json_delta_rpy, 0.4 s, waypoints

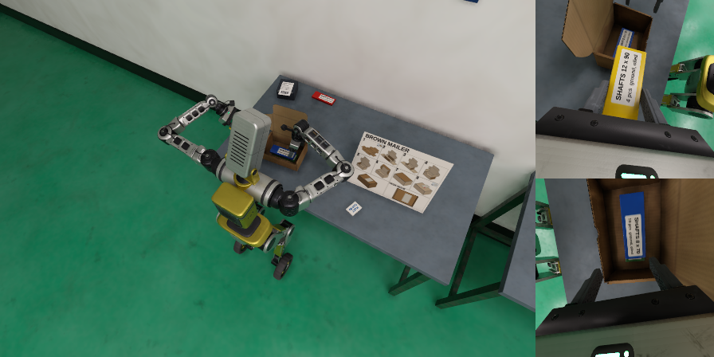R 394 -29 138, -5 23 -97, 97 25 1, 82. L 345 273 204, 14 -66 -74, -98 -21 0, 56. Base. Camera -379 -520 1459, 36 33 -87, 55 -83 -9

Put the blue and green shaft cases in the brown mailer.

{"right": {"position": {"x": -32.7, "y": -162.7, "z": -0.4}, "rotation": {"roll": -5.6, "pitch": -1.0, "yaw": 24.6}}, "left": {"position": {"x": 35.2, "y": -123.1, "z": -36.4}, "rotation": {"roll": 0.1, "pitch": -0.2, "yaw": -3.2}, "grip": 0.40}, "base": {"forward": 0.1, "left": 0.0, "turn_left": 0.0}}
